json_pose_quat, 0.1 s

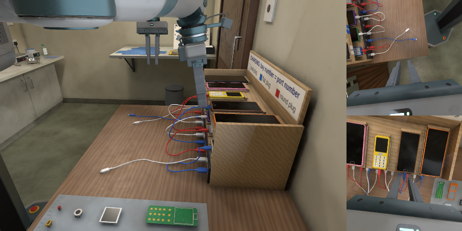R 708 -180 181, 17 -4 -98, -26 -97 0, 27. L 605 229 209, -6 -20 -98, -96 26 0, 24. Camera 524 -717 416, 16 88 -45, 98 -18 0
{"right": {"position": [0.708, -0.180, 0.181], "rotation": [0.011, 0.988, -0.129, 0.088], "gripper": 0.027}, "left": {"position": [0.605, 0.229, 0.209], "rotation": [0.084, 0.604, -0.790, 0.064], "gripper": 0.024}}

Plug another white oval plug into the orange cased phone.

{"right": {"position": [0.687, -0.181, 0.197], "rotation": [0.016, 0.980, -0.180, 0.087], "gripper": 0.024}}
